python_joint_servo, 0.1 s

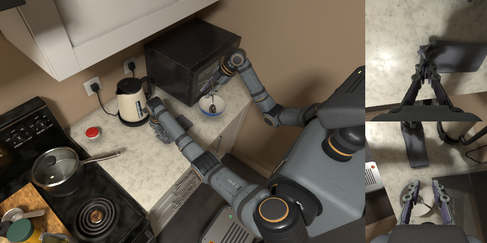R joints 32 22 104 45 -109 -57, 574 -228 1094, 35 36 -86, 92 -31 25, 31. L joints 51 -16 48 -4 -99 12, 633 38 952, 0 -12 -99, 0 -99 12, 4. Torso joints 785. Camera 181 463 1816, 38 -50 -78, -76 -65 4
right.servo_j([0.550, 0.378, 1.820, 0.787, -1.898, -1.004])
right.gripper.move(0.031)
left.servo_j([0.896, -0.285, 0.840, -0.062, -1.722, 0.214])
left.gripper.move(0.004)
torso.move(0.785)

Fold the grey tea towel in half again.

right.servo_j([0.549, 0.379, 1.822, 0.787, -1.897, -1.004])
left.servo_j([0.865, -0.267, 0.996, 0.082, -1.812, 0.224])
left.gripper.move(0.000)
